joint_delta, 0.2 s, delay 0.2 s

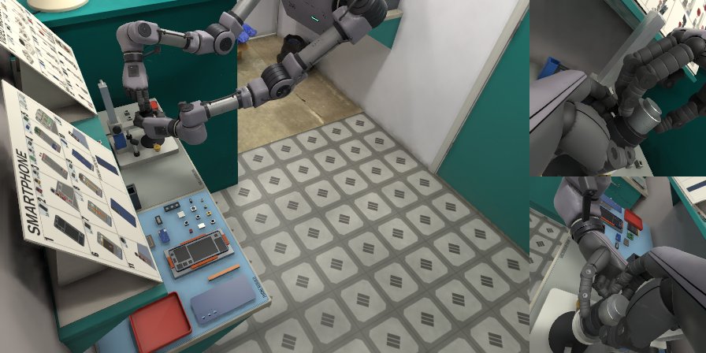R joints 45 -3 70 31 -96 -57, 644 -152 1049, 2 -1 -100, 40 92 0, 42, tips 15 19 124, 23 76 125, 5 76 125, -11 40 61, -27 38 56. L joints 41 -17 40 71 -46 -10, 648 -146 1008, -12 -97 -23, -99 13 -3, 37, tips 15 -21 124, 23 -74 125, 5 -74 125, -12 -43 56, -28 -40 51. Torso joints 569. Base. Camera 977 945 1857, -43 -53 -73, -81 59 5

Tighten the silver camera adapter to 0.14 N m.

R648510226560425189488t500506500i500493500m500493500r500500505l500500503 L499500502498498503486t503469490i500512498m499516495r500500500l500500500 B500500500
